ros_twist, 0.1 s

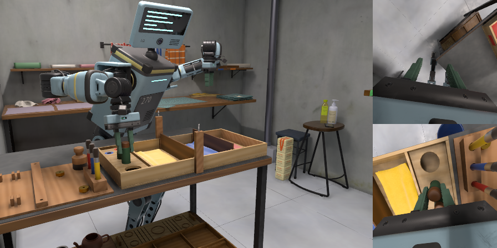R 374 -620 91, 15 -10 -98, -59 -81 -1, 29. L 402 165 257, 0 0 -100, -2 -100 0, 60. Base. Camera 927 -1371 377, -39 90 -21, 92 40 -1

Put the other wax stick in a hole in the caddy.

right_twist: {linear: {x: 0.006, y: -0.001, z: -0.025}, angular: {x: 0.00, y: 0.00, z: 0.00}}
right_gripper: {position: 0.026}
left_twist: {linear: {x: 0.000, y: 0.000, z: 0.000}, angular: {x: 0.00, y: 0.00, z: 0.00}}
left_gripper: {position: 0.060}
cmd_vel: {linear: {x: 0.000, y: 0.000}, angular: {z: 0.00}}
